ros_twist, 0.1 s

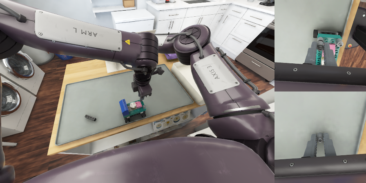R 631 -123 29, 0 0 -100, 99 13 0, 14. L 382 -92 127, 0 0 -100, -99 -13 0, 14. Base. Head -12 54. Camera 128 -16 538, 57 -12 -81, -21 -98 0

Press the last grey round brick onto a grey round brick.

right_twist: {linear: {x: 0.000, y: 0.000, z: 0.000}, angular: {x: 0.00, y: 0.00, z: 0.00}}
right_gripper: {position: 0.000}
left_twist: {linear: {x: 0.004, y: -0.004, z: -0.018}, angular: {x: 0.00, y: 0.00, z: 0.00}}
left_gripper: {position: 0.000}
cmd_vel: {linear: {x: 0.000, y: 0.000}, angular: {z: 0.00}}
head: {pan: 0.00, tilt: 0.00}
